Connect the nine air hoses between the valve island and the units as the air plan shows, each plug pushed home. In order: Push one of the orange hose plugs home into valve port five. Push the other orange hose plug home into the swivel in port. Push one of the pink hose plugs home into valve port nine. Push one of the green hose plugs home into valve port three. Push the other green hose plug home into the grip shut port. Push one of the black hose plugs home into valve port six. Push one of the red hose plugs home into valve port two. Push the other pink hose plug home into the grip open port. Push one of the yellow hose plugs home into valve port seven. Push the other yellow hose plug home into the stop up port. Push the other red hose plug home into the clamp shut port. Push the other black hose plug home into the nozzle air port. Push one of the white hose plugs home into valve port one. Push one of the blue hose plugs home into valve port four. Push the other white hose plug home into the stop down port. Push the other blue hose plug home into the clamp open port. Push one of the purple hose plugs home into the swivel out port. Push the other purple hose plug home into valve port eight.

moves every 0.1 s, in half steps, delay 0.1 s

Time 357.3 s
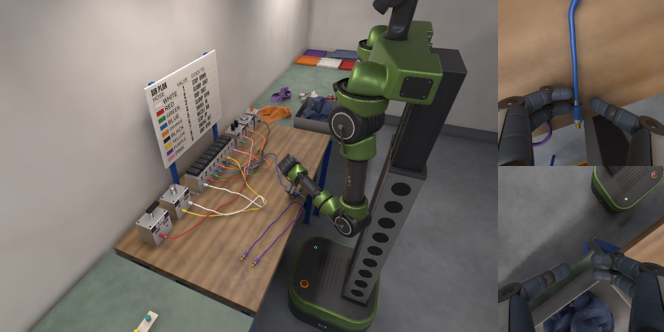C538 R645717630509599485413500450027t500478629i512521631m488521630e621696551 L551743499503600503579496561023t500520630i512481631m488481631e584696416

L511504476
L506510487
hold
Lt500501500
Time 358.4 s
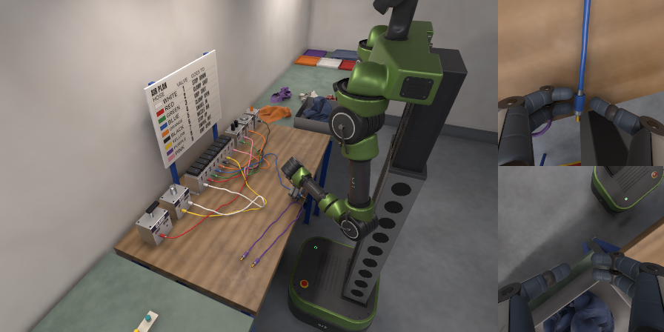C538 R645717630509599485413500450027t500478629i512521631m488521630e621696551 L553743495503600503574496567023t500520629i512481630m488481630e588695411

hold
L501506496m500499500
hold
L501506496
Li500500501
Lt500501501m500499501
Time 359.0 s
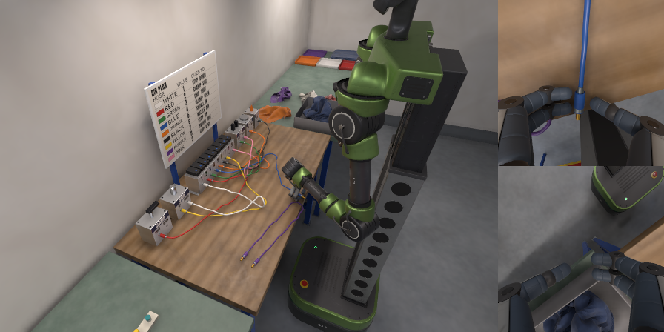C538 R645717630509599485413500450027t500478629i512521631m488521630e621696551 L553743495503600503574496567023t500521629i512480630m488481630e588694410

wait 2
Lt500496501i500505501m500504501
L501504496i500505500
Lt500495500i500505500m500505500
Lt500495500i500505500m500505500
Lt500495500i500505500m500505500
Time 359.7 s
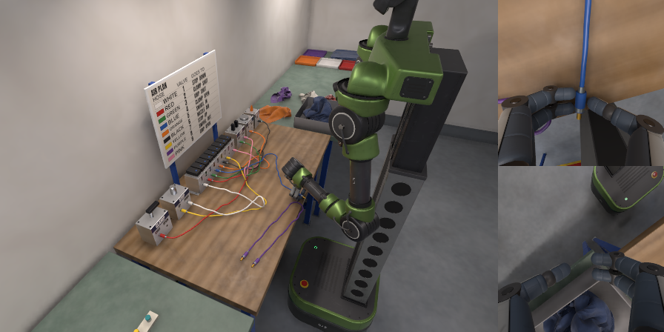C538 R645717630509599485413500450027t500478629i512521631m488521630e621696551 L554743495503600503574496567015t500517629i512485630m488485630e588694410

Li500505500m500505500
Lt500498499i500501499m500501499
Lt500493496i500505497m500505497
L500494496t500488492i500509495m500508495
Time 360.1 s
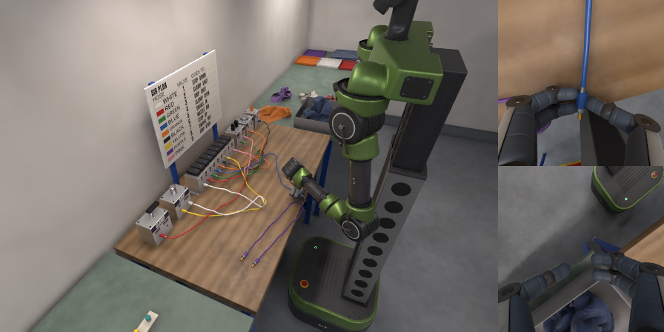C538 R645717630509599485413500450027t500478629i512521631m488521630e621696551 L554743495503600503574495567010t500515629i512487631m488487630e588694410

L500474496500502498500t500486491i500510494m500510494
L498434498506504497500i500511495m500510495
L494388503512510501500
L483366496515516510500t500488493
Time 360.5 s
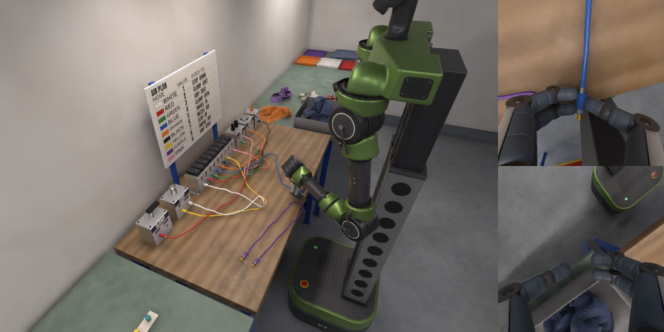C538 R645717630509599485413500450027t500478629i512521631m488521630e621696551 L553737494504600504575494566008t500513628i512488630m488488630e588694410

L468372482515520520500
L449404464512526531500
L430442452511530539500
L413474444508538551500
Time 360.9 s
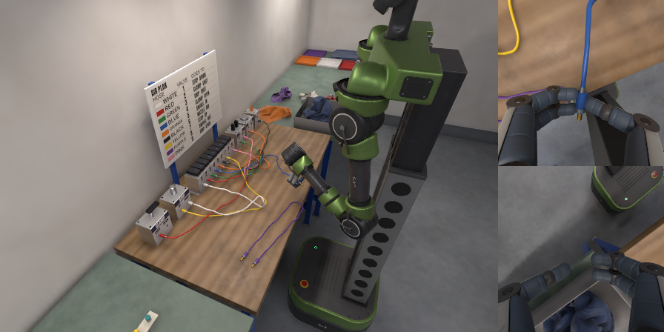C538 R645717630509599485413500450027t500478629i512521631m488521630e621696551 L548718492494599513582498557008t500513628i512488630m488488630e589695413

L396494444508548564500
L386502441503558574500
L378502438496566581500
L371502435484572581500
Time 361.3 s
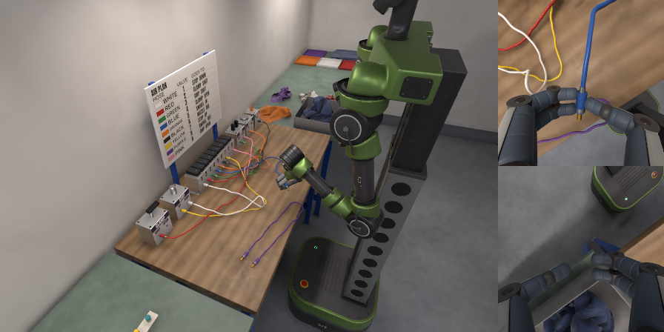C538 R645717630509599485413500450027t500478629i512521631m488521630e621696551 L531717484466591523590525534008t500513628i512488630m488488630e594694413

L365500432471576578500
L360502430456580572500
L356504427445582563500
L350504426434584552500
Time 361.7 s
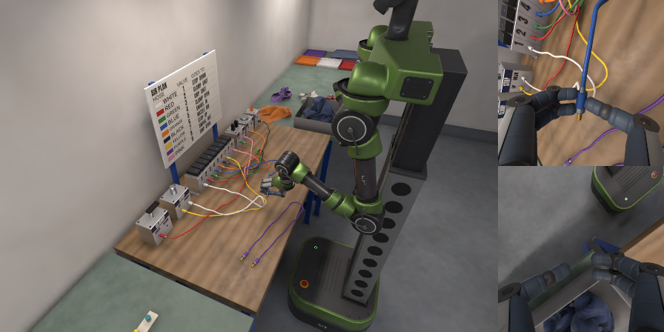C538 R645717630509599485413500450027t500478629i512521631m488521630e621696551 L508716474442575531577563492008t500513628i512488630m488488630e598693417

L343504422424584540500
L335502419418584524500i500511493m500510495
L327498420412582509500
L323496423412582491500
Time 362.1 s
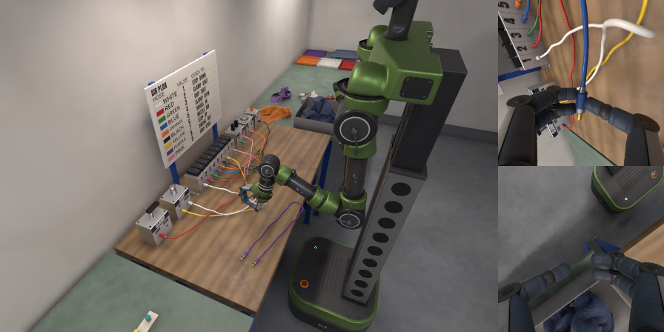C538 R645717630509599485413500450027t500478629i512521631m488521630e621696551 L483717462440574530545562436007t500513628i512488630m488488630e586697427

L322494429414580470500
L331490436424578453500
L347488448434572442500
L358488457448566440500
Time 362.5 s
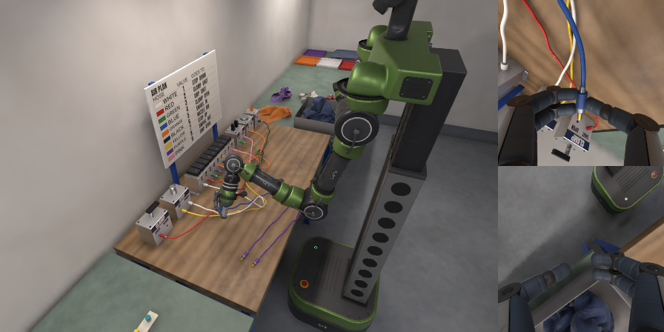C538 R645717630509599485413500450027t500478629i512521631m488521630e621696551 L456717451464592515515522403007t500513628i512488630m488488630e555696437

L358492461459564447500
L356504457471564459500
L353524454481564474500
L365548454488560485500
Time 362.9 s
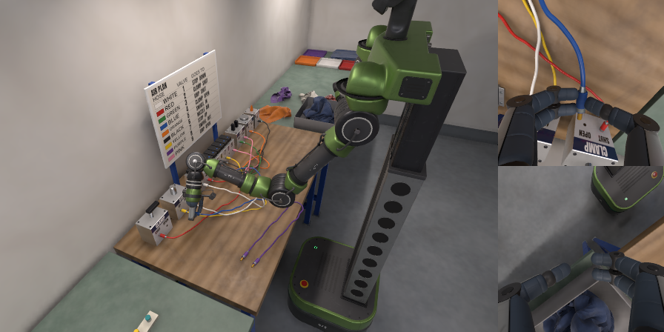C538 R645717630509599485413500450027t500478629i512521631m488521630e621696551 L434717444496600501482500402007t500512628i512489630m488488630e524684443

L386572460495552495500
L418578472500540498500
L450568486502526502500
L475548497
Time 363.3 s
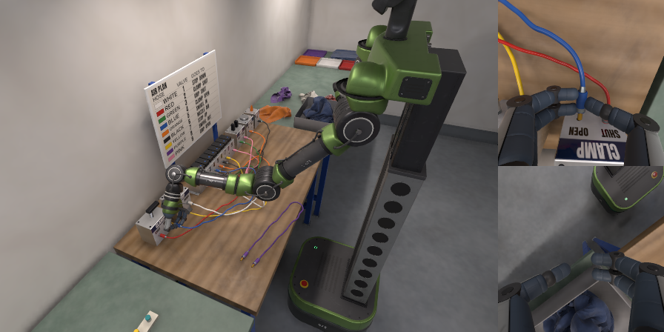C538 R645717630509599485413500450027t500478629i512521631m488521630e621696551 L417727438502600498457499410007t500512628i512489630m488488629e510673442

L490526501
hold
hold
hold
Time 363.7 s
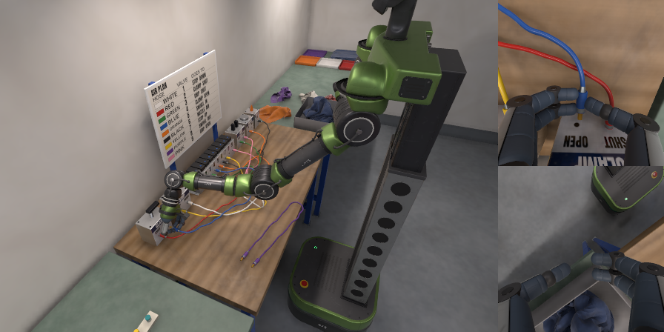C538 R645717630509599485413500450027t500478629i512521631m488521630e621696551 L414732438500600499453499412007t500512628i512489630m488488629e508671441

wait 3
L502498500
hold
hold
L493502509
L486504516
L480506519
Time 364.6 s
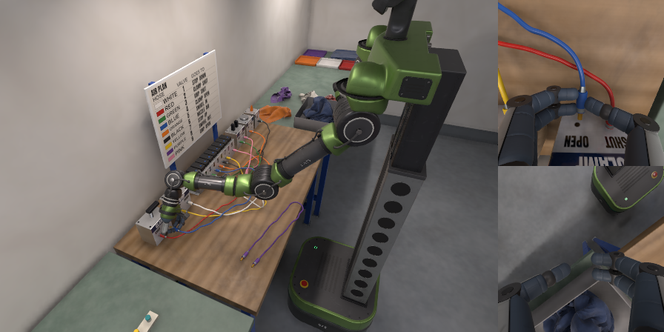C538 R645717630509599485413500450027t500478629i512521631m488521630e621696551 L414732438500600499453499412007t500512628i512489630m488489629e508671442

L483506512t500489494
L485504508
L485500506
L485498506
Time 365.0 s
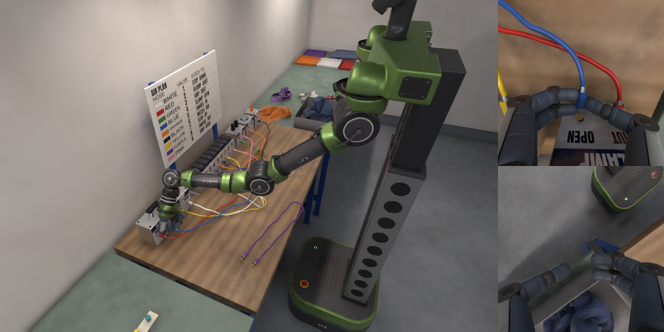C538 R645717630509599485413500450027t500478629i512521631m488521630e621696551 L411733441500600499453499412007t500513628i512489630m488489629e504667443

L483498508
hold
hold
hold
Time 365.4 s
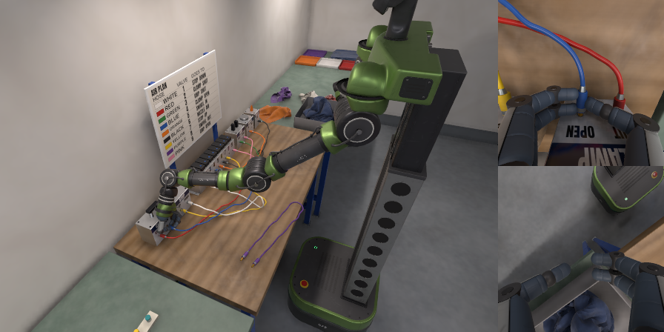C538 R645717630509599485413500450027t500478629i512521631m488521630e621696551 L409733442500600499453499412007t500513628i512489630m488489629e501663444

hold
hold
L502498500t500494497i500506497m500505498
L506498497t500501500i500501500m500501500
L513498492t500502500i500499500m500499500
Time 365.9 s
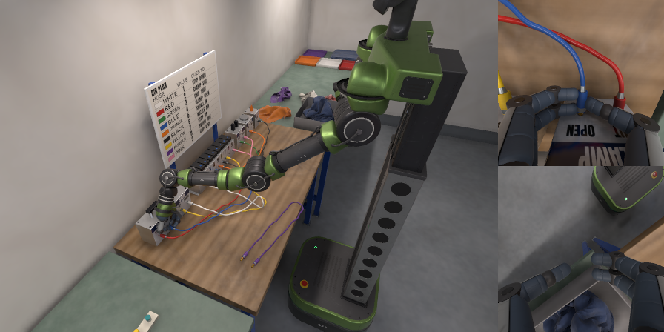C538 R645717630509599485413500450027t500478629i512521631m488521630e621696551 L409733442500600499453499412008t500513628i512488630m488489630e501663444

L519500490t500502500i500497500m500497500
L519500490t500502500
hold
L507498495t500501500
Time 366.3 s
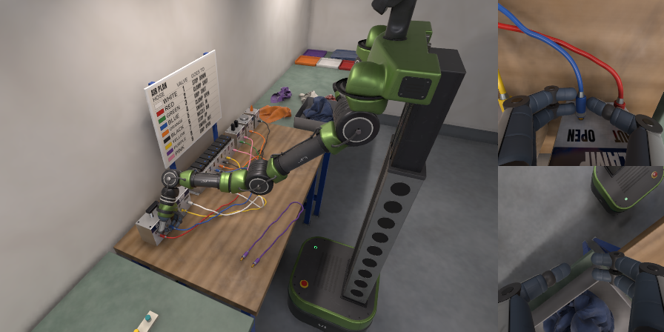C538 R645717630509599485413500450027t500478629i512521631m488521630e621696551 L411734441500600499453499412013t500516628i512486630m488486630e504667443

hold
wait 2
Lt500499500
Lt500496501i500504501m500504501
hold
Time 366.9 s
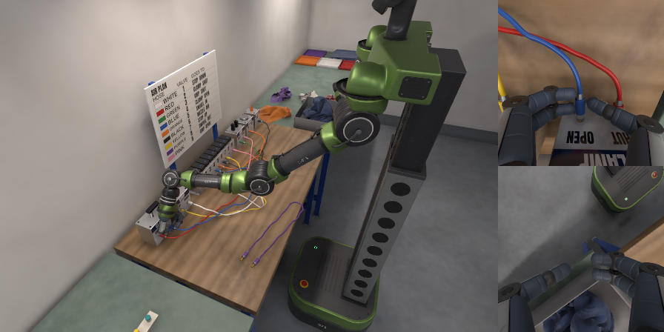C538 R645717630509599485413500450027t500478629i512521631m488521630e621696551 L411733441500600499453499412014t500516628i512485630m488485630e504667443

Lt500496501i500504501m500500501
Lt500501500i500505500m500499499
Li500506499
Li500506499
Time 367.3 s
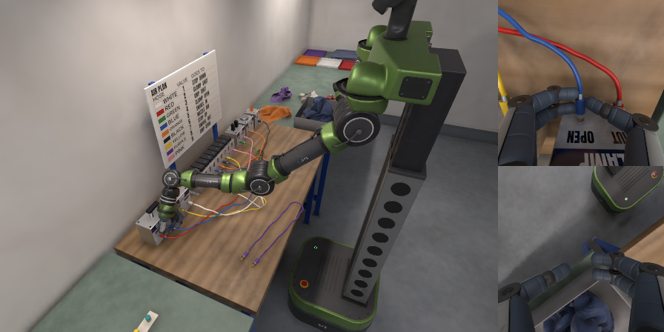C538 R645717630509599485413500450027t500478629i512521631m488521630e621696551 L411733441500600499453499412009t500513630i512489631m488486631e504667443

Li500506499
L500500498i500506499
L494498501i500504499
L487498506t500494497i500505497m500504499
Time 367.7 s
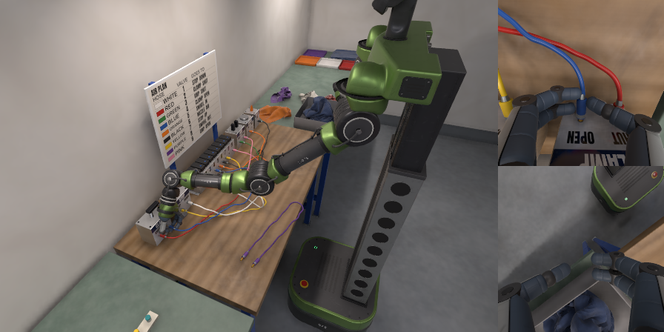C538 R645717630509599485413500450027t500478629i512521631m488521630e621696551 L411733441500600499453499412009t500515630i512492632m488486630e504667443

L479496509t500489493i500509494m500508496
L473494511t500485490i500512491m500511494
L471492514m500510495
L475492511i500512492
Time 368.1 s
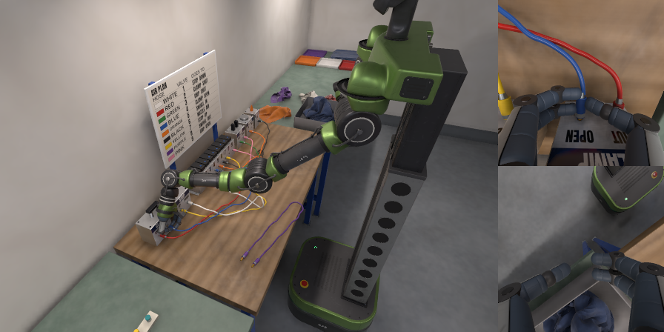C538 R645717630509599485413500450027t500478629i512521631m488521630e621696551 L410734441501600499453499412005t500512627i512493631m488488629e502664444

L489494505t500489493i500512493
L500494500t500491496i500510495m500507497
L506496497t500494498i500508496m500505498
L506496497t500496499i500506497m500503499
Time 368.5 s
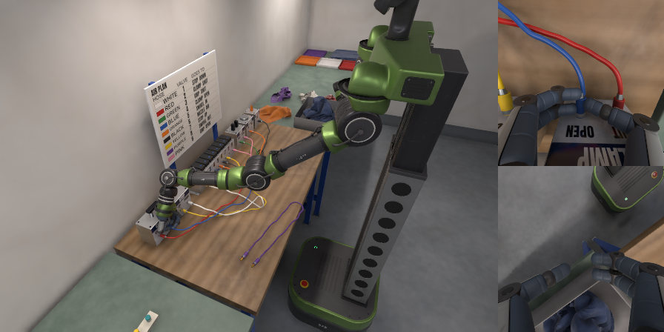C538 R645717630509599485413500450027t500478629i512521631m488521630e621696551 L409733442500600499453499412004t500512627i512493631m488488629e501663444

Lt500498500i500504498m500501500
Lt500498500
hold
hold
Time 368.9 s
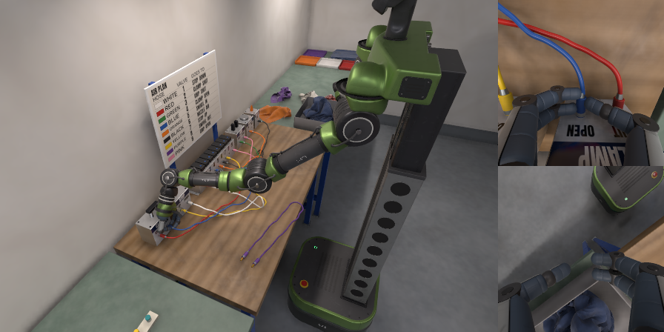C538 R645717630509599485413500450027t500478629i512521631m488521630e621696551 L409733442500600499453499412006t500513629i512492632m488488630e502665444

R519498488500510500500
R541498477500524500500 L502498498t500500499i500501498m500499500
R580498460500542500500 L504484498t500505500i500493499m500494500
R612498444500556500500 L507468495500498502500t500508501i500488499m500492501
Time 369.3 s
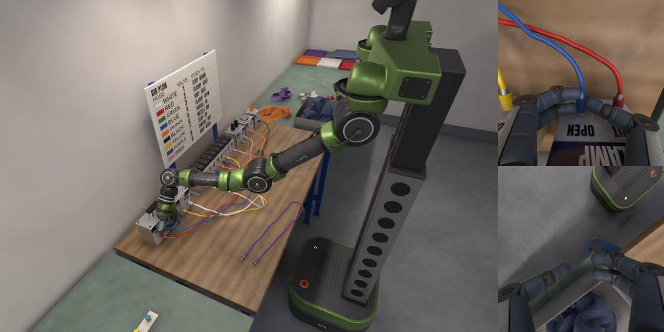C538 R647717629508599485411500454027t500478629i512521631m488521630e621696551 L409733442500600499453499412007t500513629i512492632m488488630e502665444

R637498431500566500500 L520448485500492502500t500508501i500488499m500492500
R650498423500572500500 L541440469500484502500
R653498421500574498500 L571448441500474500500i500496500
R646500424500572498500 L599468417500466498500i500499500m500499500
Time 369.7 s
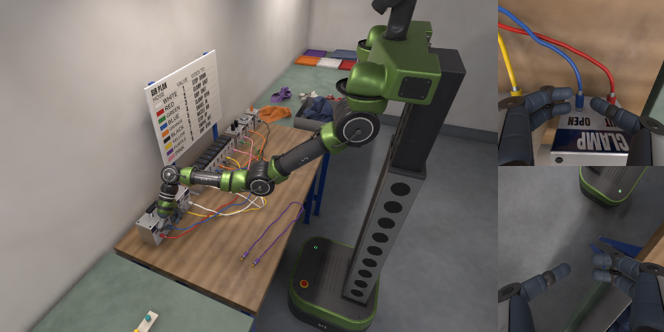C538 R666717620502599483401500485027t500478629i512521631m488521630e626696551 L412726440499600499456499410024t500521630i512480631m488480630e506669443

R621500435500560498500 L621486401500458498500
R589500451500544498500 L632496391500454500500
R553500471500526498500 L639500388500452502500
R526500485 L641500386500450504500
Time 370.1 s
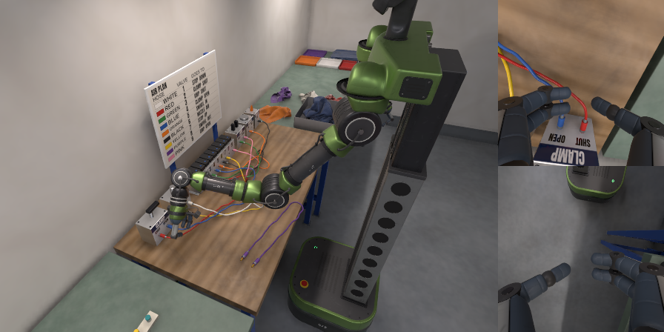C538 R686717609496599484402500520027t500478629i512521631m488521630e632695553 L428722426499600499475499403026t500522630i512479631m488479630e518680436

L639498386499450504500
L639498388499450506500
L639498388499450506500
L643498386499450504500
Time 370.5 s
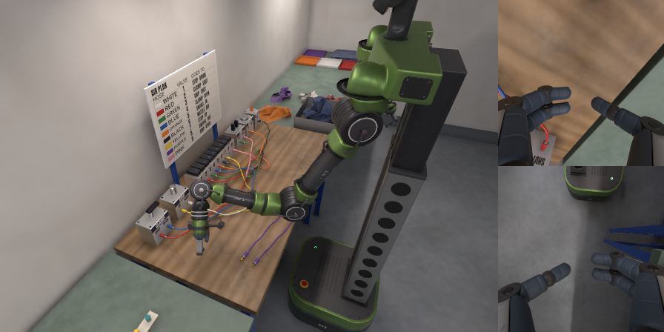C538 R690717607496599484403500526027t500478629i512521631m488521630e633695553 L450722408496600499502499400026t500522630i512479631m488479630e535690430

L641498386499450504500
L639500386498450502500
L637498388496450502500
L637498388496450502500
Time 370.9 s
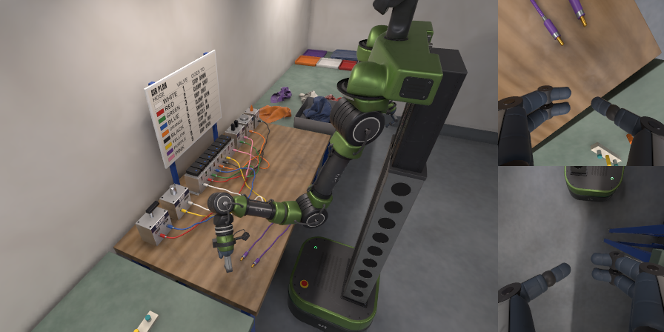C538 R690717607496599484403500525027t500478629i512521631m488521630e633695553 L472722390493600497529499404026t500522630i512479631m488479630e550695427

L639498388496450502500
L639498388496450502500
L639500388496448500500
L639500386496448500500
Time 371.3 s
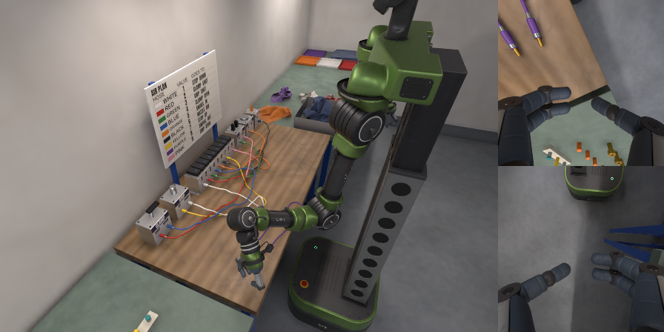C538 R690717607496599484403500525027t500478629i512521631m488521630e633695553 L494721373492599494554499416026t500522630i512479631m488479630e561697426

L637502388494450499500
L630502395494452499500
L608502414494460499500
L583502433494470501500
